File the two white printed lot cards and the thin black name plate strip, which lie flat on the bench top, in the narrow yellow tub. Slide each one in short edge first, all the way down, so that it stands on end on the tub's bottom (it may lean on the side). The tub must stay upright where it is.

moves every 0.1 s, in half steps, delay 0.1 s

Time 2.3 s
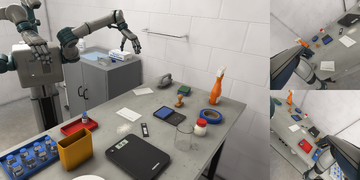C527 R394572467500600500583500445093t515490622i521603619m504605623r487605619l472601598e287532491 L494581547500600500416501555093t515510622i521397619m504395623r487394619l472398598e411557513

hold
R500494500 L500496500
R500482500e500482500 L500482500e500482500
R500466500e500464500 L500466500e500464500
R500454500e500454500 L500452500e500454500
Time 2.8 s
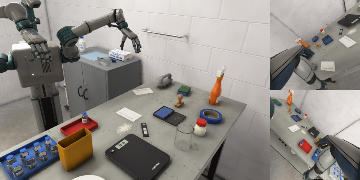C527 R394569467500600500583500445093t515490622i521603619m504605623r487605619l472601598e287531491 L494578547500600500416501555093t515510622i521397619m504395623r487394619l472398598e411555513

R499446501e501456501 L499446501e500452503
R500448500e501456501 L500448500e500454503
R500456500e500458500 L500456500e500458500
R500460500e500458500 L500460500e500460500
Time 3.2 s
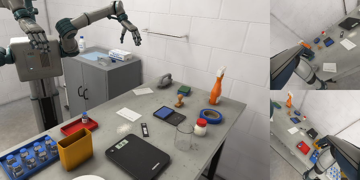C527 R394558467500600500583500445093t515490622i521603619m504605623r487605619l472601598e287521491 L493567547500600500416501555093t515510622i521397619m504395623r487394619l472398598e411545514

R500462500e500458500 L500462500e500460500
R500468500e499460499 L500466500e500462497
R500478500e497466497 L500478500e500470497
hold
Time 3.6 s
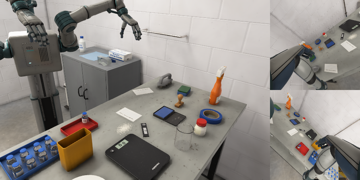C527 R394550467500600500583500445093t515490622i521603619m504605623r487605619l472601598e287512491 L493559547501600500416501555093t515510622i521397619m504395623r487394619l472398598e411536514

hold
hold
hold
hold
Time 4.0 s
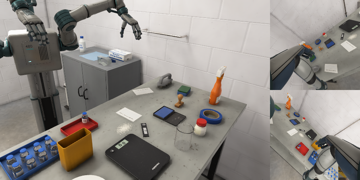C527 R394550466500600500583500445093t515490622i521603619m504605623r487605619l472601598e287510491 L494559547500600500416500555093t515510622i521397619m504395623r487394619l472398598e411535513

R492502494500498500500e491510484 L500508492500506500500
R481508482500496500500e479522465 L501522477500512500500
R462516464500494500500e461540449 L499538457500522497500
R446520449500490500500e448558437 L498550442500530497500
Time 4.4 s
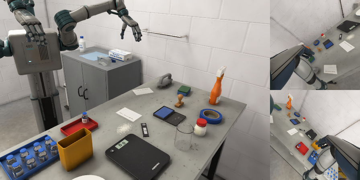C527 R391551464500600500584500446093t515490622i521603619m504605623r487605619l472601598e285513487 L494562544501600500420501560093t515510622i521397619m504395623r487394619l472398598e411535513

R435522440500488500500e441576432 L497560432500536497500
R431524439500488500500e445584439 L499562431502538496500
R429526437501486501500e445578458 L500564432500538497500
R432524437501486501500e451562479 L500562435500538497500t500499500i500501500r500501500
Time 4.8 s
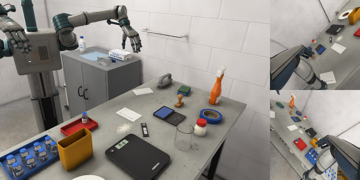C527 R377556451500600500589500454093t515490622i521603619m504605623r487605619l472601598e273528474 L494575530503600500439502579093t515510622i521397619m504395623r487394619l472398598e408539510

R431524439500488500500e455558489 L500564435500538497500
R429526440499488501500e458556492 L502564434500538497500t500499500
R428528439499488501500 L502564434499538496500m500501500
R431528439501486501500 L500568432499538496500
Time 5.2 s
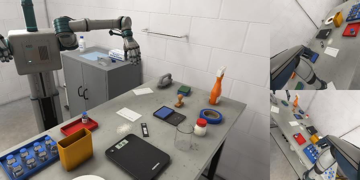C527 R362561438500600500593500463093t515490622i521603619m504605623r487605619l472601598e263542470 L495589515505600499465502594093t515509622i521398619m504395623r487395619l472398598e409543508

R435526443501488501500 L499566436500538497500
R442522448500490500500 L501562439500538497500t500498500l500501500
R456516461499492501500 L504562439500538497500t500499500
R474510478499494501500 L504562436499538496500t500501500e526532496
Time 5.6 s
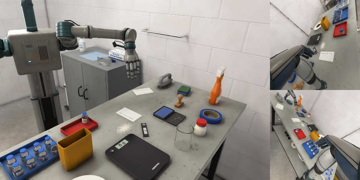C527 R349567425500600500596500471093t515490622i521603619m504605623r487605619l472601598e256551470 L495603501507600498493503600093t515508622i521398619m504396623r487395619l472399599e412547507

R489504491 L504564434499536496500t500501500l500502501
R497500497 L502566434500536497500
L503564435500538497500
L504562436499538496500
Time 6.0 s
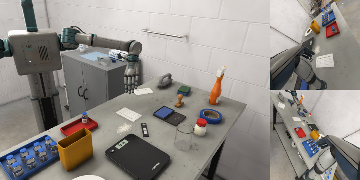C527 R347568423500600500596500473093t515490622i521603619m504605623r487605619l472601598e255553470 L496617487508600496521502598093t515509622i521398619m504396623r487395619l472401599e418554506

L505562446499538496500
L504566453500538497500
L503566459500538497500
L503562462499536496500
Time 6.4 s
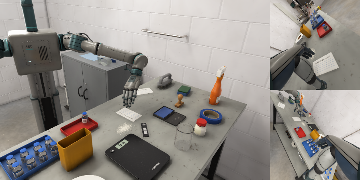C527 R347568423500600500596500473093t515490622i521603619m504605623r487605619l472601598e256553470 L497631475509599494548501588093t515509622i521398619m504396623r487395619l472401600e426562507

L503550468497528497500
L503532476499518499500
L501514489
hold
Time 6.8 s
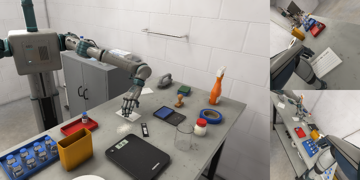C527 R347568423500600500596500473093t515490622i521603619m504605623r487605619l472601598e256553470 L498641469509599492564500577093t515509622i521398619m504396623r487395619l472401600e434570511

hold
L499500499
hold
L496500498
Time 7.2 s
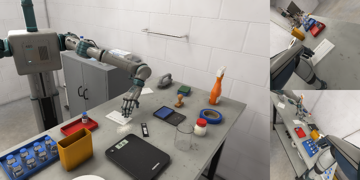C527 R347568423500600500596500473093t515490622i521603619m504605623r487605619l472601598e256553470 L498641469509599492563501577093t515509622i521398619m504396623r487395619l472401600e434571511

L482498489500498500500
L463498480500496500500
L441502468500494500500
L432508464501494499500
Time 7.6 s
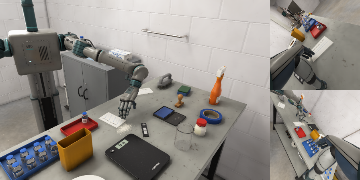C527 R347568423500600500596500473093t515490622i521603619m504605623r487605619l472601598e256552470 L493641466509599492562501579093t515509622i521398619m504396623r487395619l472401600e430570508

L449520474501496499500
L476530489500498500500t500493500i500505502m500507500r500507500l500502501e478518490
L493522498t500488500i500510503m500512500r500512500l500505503
Lt500488500m500512500r500511500
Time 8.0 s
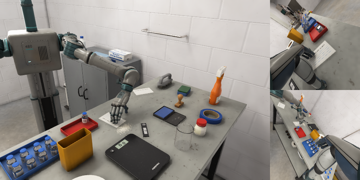C527 R347568423500600500596500473093t515490622i521603619m504605623r487605619l472601598e256552470 L483645461510599492560501580086t515502622i521403621m504401623r488403620l472403601e420570503

L500504503t500488500i500509502m500513500r500511500
L497504503t500488500i500510501m500513500r500511500l501508503
L498504504t500490500i500510501m500512500r500511500l501510503
L498504507t500493500m500505500r500504500l500510503
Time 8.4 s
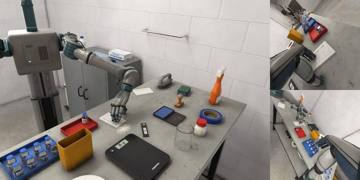C527 R346568423500600500596500473093t515490622i521603619m504605623r487605619l472601598e255552470 L483645461510599492560501580063t515491622i521411623m504414623r488415620l472410604e419570503

L492504515501502501500t500495500i500508500m500505500r500504500l500506502
L480504529501506499500l500499500
L467504549501512499500t501502500i501507500l500501500e480458499
L453504567503518500500t501500500e487432506
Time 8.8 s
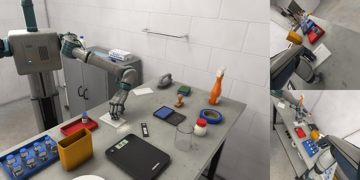C527 R347568423500600500596500473093t515490622i521603619m504605623r487605619l472601598e256552470 L480645465510599491562501579051t515484622i520417623m504420623r488420620l472416606e417569503

L444506575503520500500m500501500e492418515
L441508578503520500500t501488498i501509500m500504499e499418523
L440508576503520500500t501479495i500514499m500507499e506420530
L443506571503520503500t503481496e514424536
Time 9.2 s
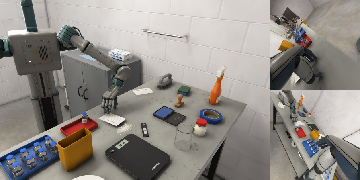C527 R346568423500600500596500473093t515490622i521603619m504605623r487605619l472601598e256553470 L468645481509599490572500570040t514479621i521425623m504423622r488421620l472418606e415552506

L456502553503516503500t501511502i500493500m500496501e518442535
L472502534501510501500t499517504i501487501e516462526
L487502515i501485501e509482513
L496504504t500507501
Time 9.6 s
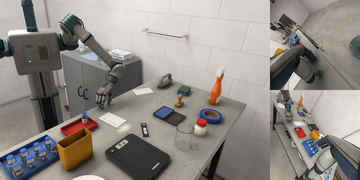C527 R346567423500600500596500473093t515490622i521603619m504605623r487605619l472601598e255552470 L459645490508599489578501563043t514480621i521422623m504421623r488421620l472418606e417539512

Lt501506501i501500500
Lt502506501i500504500
Lt502514500i500497500m500493500r500493500l500494499
L504500502t503526499i500485498m500481500r500482500l500485495
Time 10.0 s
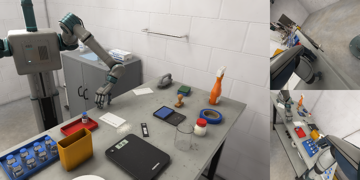C527 R346568423500600500596500473093t515490622i521603619m504605623r487605619l472601598e255552470 L459645490508599490578500562048t514482622i521419623m504420623r488420620l472418606e417538513

L504492499t503517500i500492500m500494500r500493500l500496499
L509472486500498500500t502522497i500488498m500489500r500488499l500491496
L514458468500494500500t499506500
L524462443500488500500t499505500i500490497m500488499r500490500l500491495e507490510
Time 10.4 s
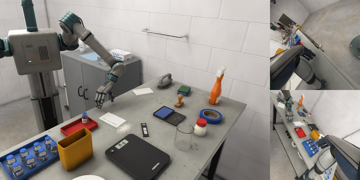C527 R347568423500600500596500473093t515490622i521603619m504605623r487605619l472601598e256552470 L460641489508599490577500563089t517508621i521405621m504406623r487405620l472406602e416537513

L532480422500484500500t499499501r500496501e517508501
L541502411500482500500i500497499r500498500l500498499
L542520410500480500500r500497500l500499500
L541520411499480501500
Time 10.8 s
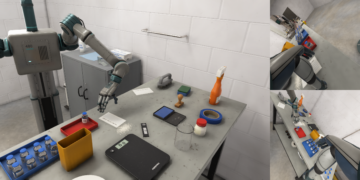C527 R347567423500600499596500473093t515490622i521603619m504605623r487605619l472601598e255552470 L468638472508599492569500572093t515509622i521397619m504396622r487398620l472400599e418540512

L536512418497482500500
L527504440497486497500
L514498462499492499500r500500499
L506498483499496499500
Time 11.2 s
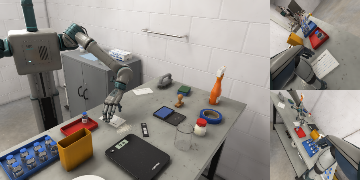C527 R347568423500600500596500473093t515490622i521603619m504605623r487605619l472601598e255552470 L475640457509599493560500580093t515509622i521397619m504396622r487395620l472399599e422550509

L502500496
hold
hold
L500510500
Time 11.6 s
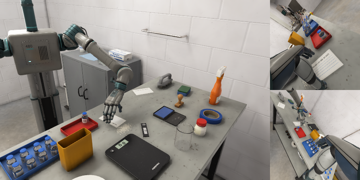C527 R347568423500600500596500473093t515490622i521603619m504605623r487605619l472601598e255552470 L476640456509599493559500580093t515509622i521397619m504396622r487395619l472399599e422551508

L500520500
L500526500
L499522499t500493500i500505501m500507500r500507500l500504502
L499514501t500487501i500510503m500513501r500513500l500509504
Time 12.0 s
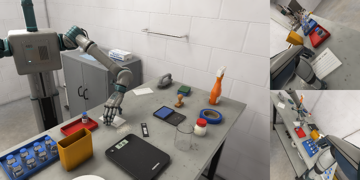C527 R347568423500600500596500473093t515490622i521603619m504605623r487605619l472601598e255552470 L475644456509599493560500580093t515508622i521398619m504397622r487396619l472399599e423553508

Lt500487500m500513500r500513500
L500502503t500488500i500506502m500512500r500513500l500505502
L500504503t500488500i500510501m500512500r500513500l500503502
Lt500489500i500512501m500505500r500506500l500503502
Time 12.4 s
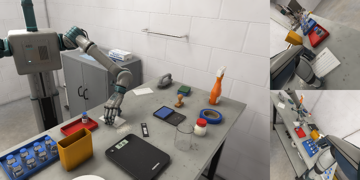C527 R346567423500600500596500473093t515490622i521603619m504605623r487605619l472601598e255552470 L475645456510599493559500580071t514497622i521408622m504413623r487413619l472408603e423554508

L497504503i500507500m500505500r500505500l500505502
L495504513500502500500t501491500i499500500m500504500l501509503
L490504525500506500500t502494500i500505500m500502499r500504500l501509502
L485506546501510501500t502494500i500507500m501502499r500502500
